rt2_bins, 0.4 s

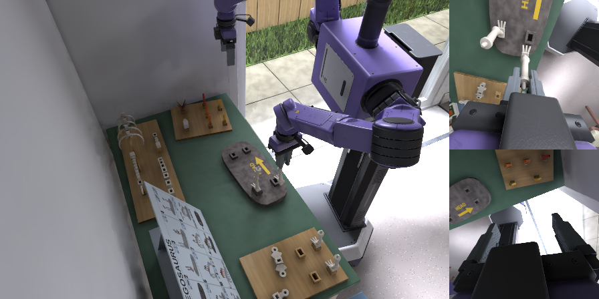R 429 -290 1114, 0 0 -100, 0 -100 0, 94. L 350 161 966, 0 1 -100, -96 -27 0, 17. Base. Camera 661 829 1822, -12 -67 -74, -98 22 -4

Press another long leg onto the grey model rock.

0 128 128 128 128 128 128 0 128 110 116 128 128 128 254 128 128 128
